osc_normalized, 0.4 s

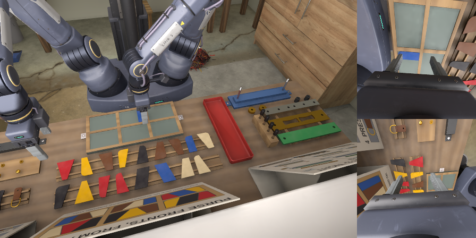R 435 -302 161, 0 1 -100, -100 0 0, 75. L 286 -19 43, 0 0 -100, 100 -1 0, 75. Camera 847 -46 674, -61 18 -77, 26 97 2

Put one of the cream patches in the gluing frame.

[0.000, 0.000, 0.000, 0.000, 0.000, 0.000, -0.36, 0.425, 0.197, 0.004, 0.000, 0.000, 0.000, -0.36]
